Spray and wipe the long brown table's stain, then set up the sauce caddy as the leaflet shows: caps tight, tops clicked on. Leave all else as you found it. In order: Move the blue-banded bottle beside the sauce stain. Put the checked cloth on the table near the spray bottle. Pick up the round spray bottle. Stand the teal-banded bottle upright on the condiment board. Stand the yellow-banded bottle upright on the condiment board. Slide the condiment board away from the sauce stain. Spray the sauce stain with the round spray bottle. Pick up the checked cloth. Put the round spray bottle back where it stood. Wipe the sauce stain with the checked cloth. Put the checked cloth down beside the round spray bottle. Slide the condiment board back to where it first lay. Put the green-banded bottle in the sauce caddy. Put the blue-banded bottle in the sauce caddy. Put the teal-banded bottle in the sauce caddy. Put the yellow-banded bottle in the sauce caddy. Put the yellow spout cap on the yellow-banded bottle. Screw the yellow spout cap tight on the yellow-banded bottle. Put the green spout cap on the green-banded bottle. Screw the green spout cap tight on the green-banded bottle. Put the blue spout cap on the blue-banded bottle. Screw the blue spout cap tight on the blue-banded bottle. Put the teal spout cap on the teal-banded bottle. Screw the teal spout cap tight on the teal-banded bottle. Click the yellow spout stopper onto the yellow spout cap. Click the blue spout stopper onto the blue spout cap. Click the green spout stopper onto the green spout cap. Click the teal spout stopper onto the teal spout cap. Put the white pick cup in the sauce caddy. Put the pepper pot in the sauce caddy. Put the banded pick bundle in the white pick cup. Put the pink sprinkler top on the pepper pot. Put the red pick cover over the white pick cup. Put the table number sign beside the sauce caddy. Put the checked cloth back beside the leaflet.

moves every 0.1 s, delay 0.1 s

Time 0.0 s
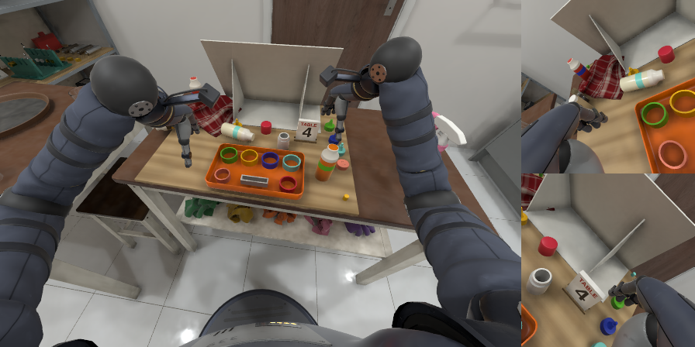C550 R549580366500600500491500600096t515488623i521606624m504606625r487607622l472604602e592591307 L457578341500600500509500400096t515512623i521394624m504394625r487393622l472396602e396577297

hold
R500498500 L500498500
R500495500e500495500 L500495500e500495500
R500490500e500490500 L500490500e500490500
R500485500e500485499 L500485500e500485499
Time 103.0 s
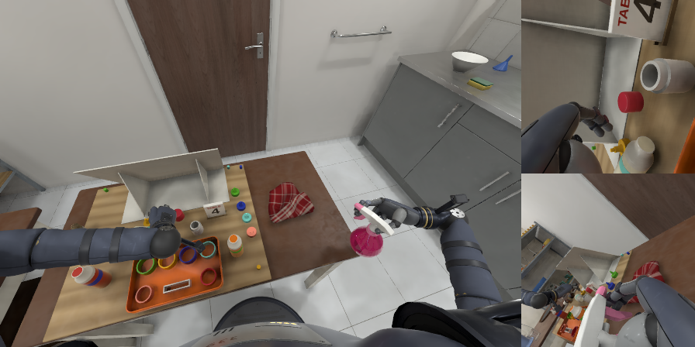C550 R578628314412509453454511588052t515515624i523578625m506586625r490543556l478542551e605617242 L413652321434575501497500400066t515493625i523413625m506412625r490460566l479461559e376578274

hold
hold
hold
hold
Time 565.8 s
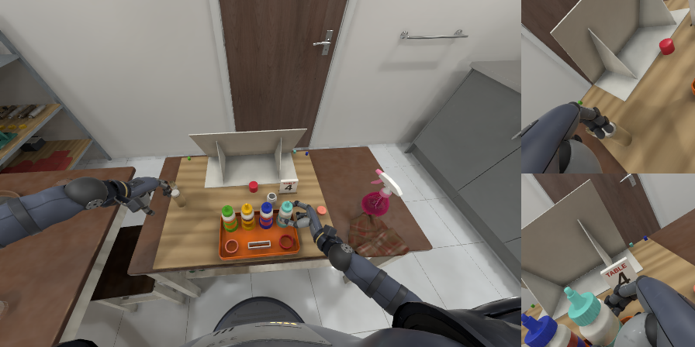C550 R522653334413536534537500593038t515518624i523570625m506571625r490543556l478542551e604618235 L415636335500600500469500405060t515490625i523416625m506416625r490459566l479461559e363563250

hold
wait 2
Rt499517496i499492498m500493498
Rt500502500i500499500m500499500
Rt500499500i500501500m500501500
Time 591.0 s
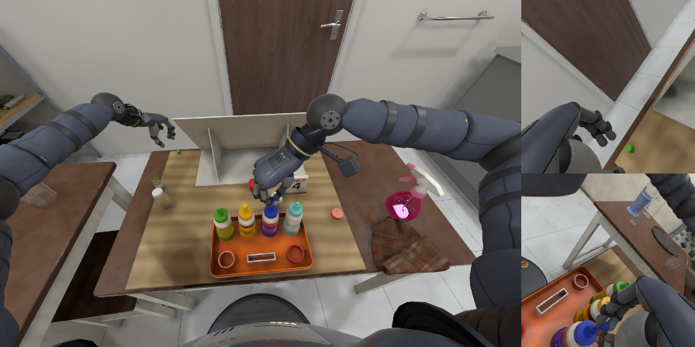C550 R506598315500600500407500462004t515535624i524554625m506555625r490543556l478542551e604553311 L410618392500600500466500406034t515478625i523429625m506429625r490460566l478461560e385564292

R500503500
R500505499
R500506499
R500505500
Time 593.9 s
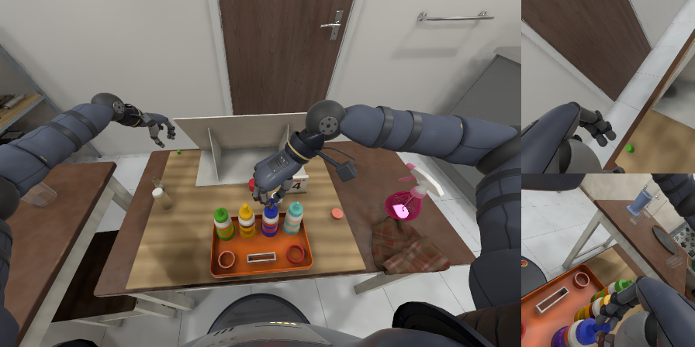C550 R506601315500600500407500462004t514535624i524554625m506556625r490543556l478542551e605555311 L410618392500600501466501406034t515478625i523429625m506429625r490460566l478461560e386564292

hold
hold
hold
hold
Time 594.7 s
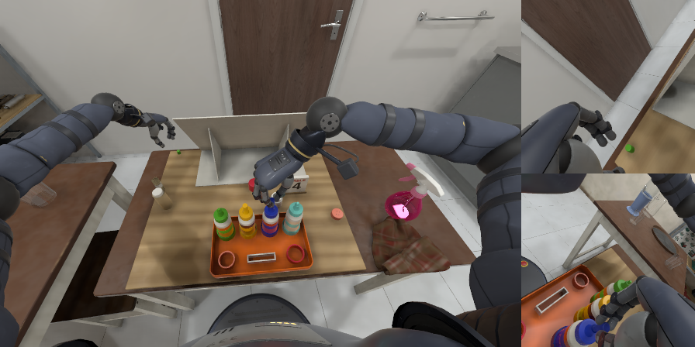C550 R507599315500600500407500462004t514535624i524554625m506556625r490543556l478542551e605555310 L410618392500600500466500406034t515478625i523429625m506429625r490460566l478461560e386564292

hold
hold
R500501501
R500502501
R500504500
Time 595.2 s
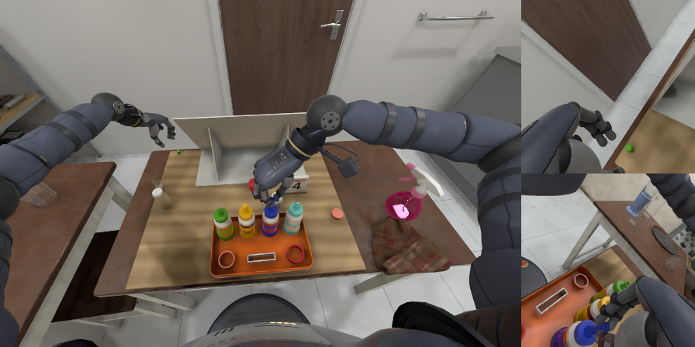C550 R506598315500600500407500462004t514535624i524554625m506556625r490543556l478542551e605554310 L410618392500600500466500406034t515478625i523429625m506429625r490460566l478461560e386564292

R500506500
R500506500
R500506500
R501506500
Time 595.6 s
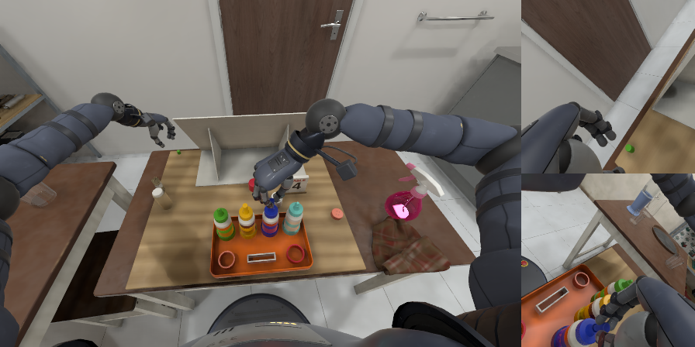C550 R506600315500600500407500462004t514535624i524554625m506556625r490543556l478542551e605555310 L410618392500600500466500406034t515478625i523429625m506429625r490460566l478461560e386564292

R500499500
Rt503511497i498494498
hold
hold
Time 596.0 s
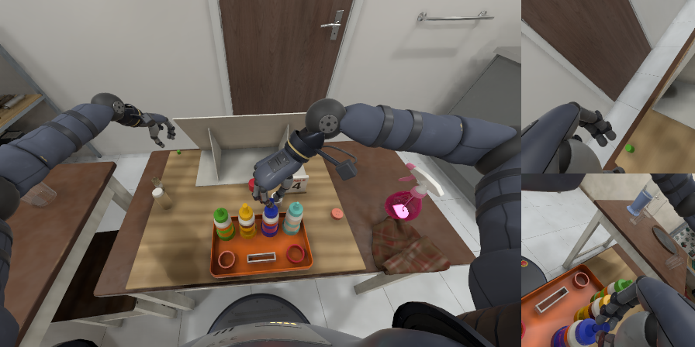C550 R506600315500600500407500462004t515535624i524554625m506556625r490543556l478542551e605556310 L410618392500600500466500406034t515478625i523429625m506429625r490460566l478461560e386564292

hold
hold
R501497500
R501493500
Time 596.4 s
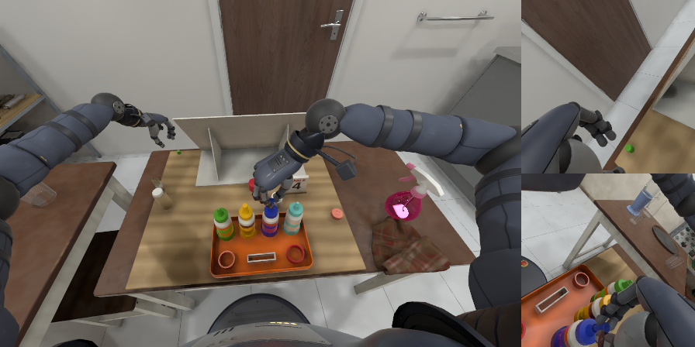C550 R506600315500600500407500462005t515535624i524554626m506556625r490543556l478542551e605555311 L410618392500600500466500406034t515478625i523429625m506429625r490460566l478461560e386564292

R500494500
hold
hold
hold
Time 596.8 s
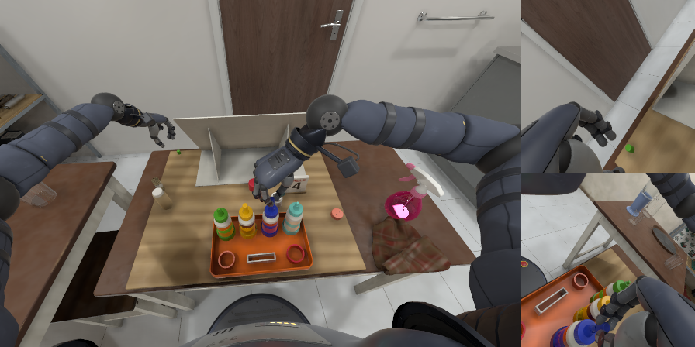C550 R506598315500600500407500462005t515536624i524554626m506556625r490543556l478542551e605555310 L410618392500600500466500406034t515478625i523429625m506429625r490460566l478461560e386564292

R500501498
R500501496
R500501497
hold
hold
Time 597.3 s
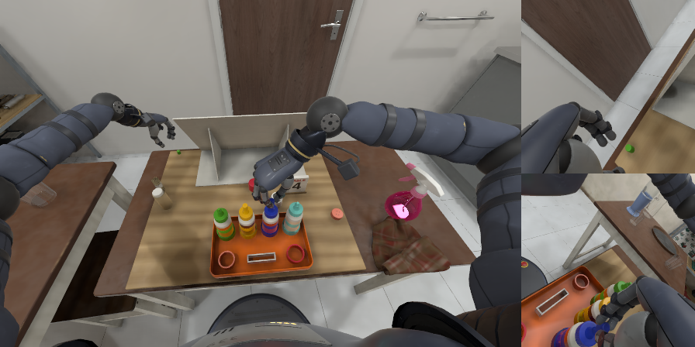C550 R506599314500600500407500462005t515536624i524554626m506556625r490543556l478542551e605555310 L410618392500600500466500406034t515478625i523429625m506429625r490460566l478461560e386564292

hold
R500501500
R500504499
R500506499
R500506500
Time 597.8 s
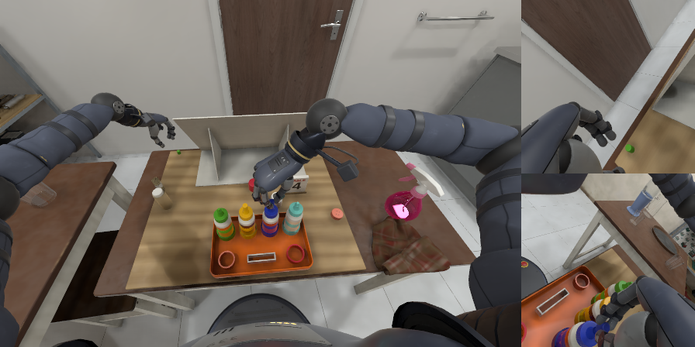C550 R506600314500600500407500462004t515536624i524554626m506556625r490543556l478542551e605555310 L410618392500600500466500406034t515478625i523429625m506429625r490460566l478461560e386564292

R500505500
R500505500
hold
Rt501509497i498493497
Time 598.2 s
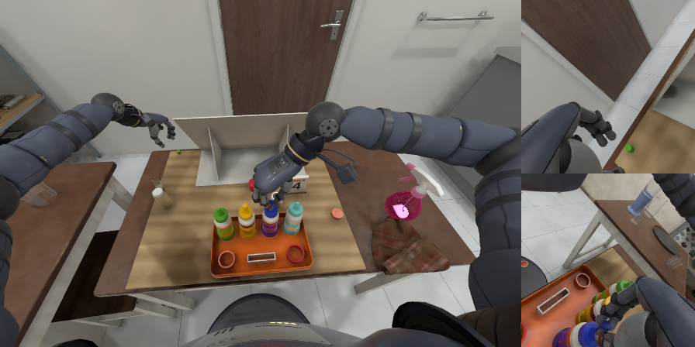C550 R506601314500600500407500462004t516536624i524555626m506555625r490543556l478542551e605556310 L410618392500600501466501406034t515478625i523429625m506429625r490460566l478461560e386564292

R500500500
hold
hold
hold
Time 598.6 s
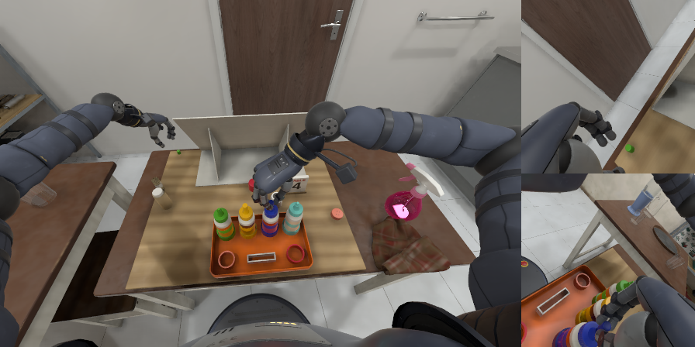C550 R506601314500600500407500462004t515536624i523555625m506555625r490543556l478542551e605556310 L410618392500600500466500406034t515478625i523429625m506429625r490460566l478461560e386564292

hold
hold
R501502501t500511496i499492497m500495498
R501503501t501518493i498489495m500492496
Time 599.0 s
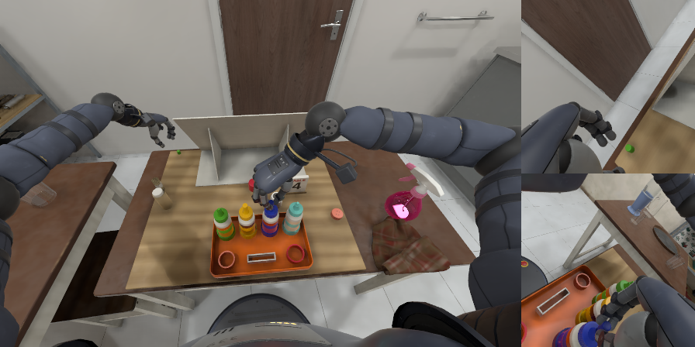C550 R506601314500600500407500462004t515536624i523555625m506555625r490543556l478542551e605556310 L410618392500600500466500406034t515478625i523429625m506429625r490460566l478461560e386564292

R500504501t501519493i498488495m500491496
R500504500i497488495
hold
R501504500
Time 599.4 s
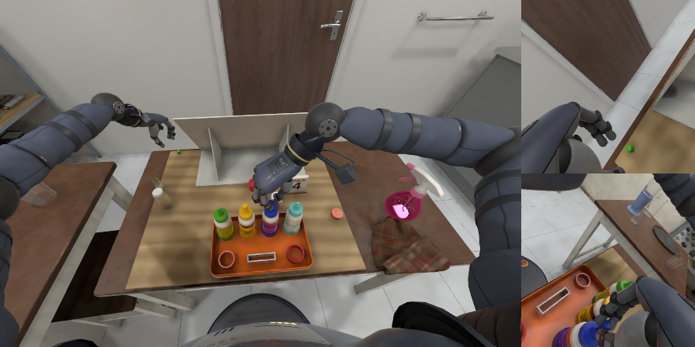C550 R506601314500600500407500462002t515537624i524554625m506555625r490543556l478542551e605556311 L410618392500600501466501406034t515478625i523429625m506429625r490460566l478461560e386564292

hold
hold
R500505501
R500507501
